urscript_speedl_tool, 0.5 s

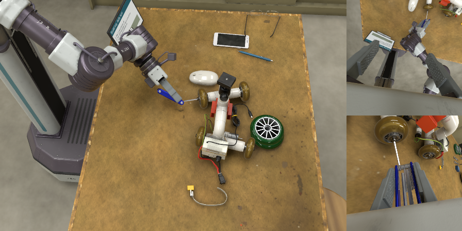R -6 1047 672, 64 55 -54, 11 -76 -64, 36. L -49 605 828, 0 100 0, -9 0 -100, 104. Camera 1896, -2 86 50, 100 2 0

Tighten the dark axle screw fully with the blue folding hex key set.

speedl(in_tool([-0.008, 0.005, 0.009, 0.87, -0.01, 0.54]), a=5) # right
rq_move(255) # right
speedl(in_tool([0.000, 0.000, 0.000, 0.00, 0.00, 0.00]), a=5) # left
rq_move(0) # left
